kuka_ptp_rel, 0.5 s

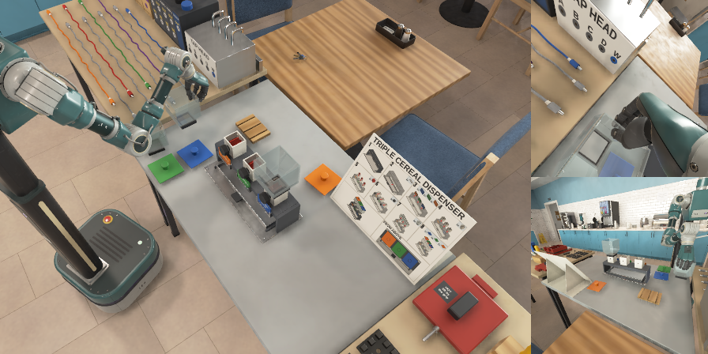R joints 24 12 -5 95 10 -98 18, 554 -202 159, -29 9 -95, 93 -21 -30, 0, tips 15 38 124, 21 53 126, 4 52 124, -13 49 122, -28 49 109. Torso joints 791. Base. Camera -283 -1125 1320, 48 33 -82, 57 -82 0

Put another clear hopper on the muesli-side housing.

PTP_REL {A1 8.09, A2 7.75, A3 6.10, A4 6.00, A5 7.97, A6 -14.87, A7 -3.81}
